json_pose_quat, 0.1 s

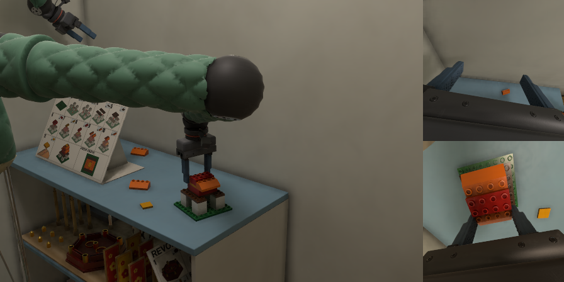R 588 -354 93, 0 0 -100, -98 22 0, 63. L 706 380 439, 75 -18 -64, -8 -98 18, 110. Base. Camera -312 -1281 643, 68 66 -32, 69 -72 -1
{"right": {"position": [0.588, -0.354, 0.093], "rotation": [0.001, 0.626, -0.780, -0.001], "gripper": 0.063}, "left": {"position": [0.706, 0.380, 0.439], "rotation": [0.099, 0.905, 0.001, 0.414], "gripper": 0.110}, "base": [0.000, 0.000, 0.000]}

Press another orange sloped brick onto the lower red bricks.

{"right": {"position": [0.589, -0.354, 0.091], "rotation": [-0.001, 0.627, -0.779, -0.001], "gripper": 0.053}, "left": {"position": [0.705, 0.380, 0.440]}}
